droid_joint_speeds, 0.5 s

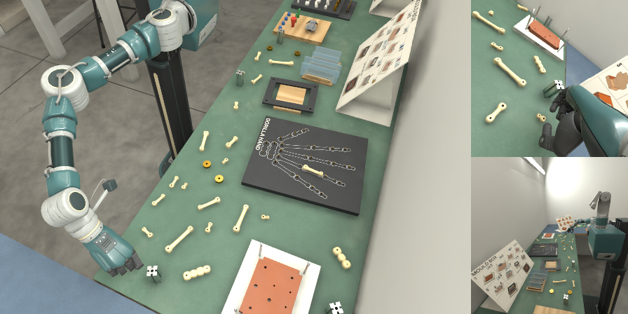R joints 89 110 -102 60 125 -52 -51, 253 -757 36, 0 0 -100, 98 -19 0, 12, tips 17 28 107, 17 66 108, 6 43 74, -10 40 66, -21 39 60. Torso joints 655. Base. Camera 632 -919 877, -25 54 -80, 91 41 -1

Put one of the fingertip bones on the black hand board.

[0.25, 0.02, -0.13, -0.03, -0.16, -0.04, 0.04, 0.88, 0.000, 0.000, 0.000, 0.000, 0.000, 0.000, 0.000, 0.000, 0.000, 0.000, 0.000, 0.000, 0.000, 0.000, 0.000, 0.006, 0.000, 0.000, 0.000]
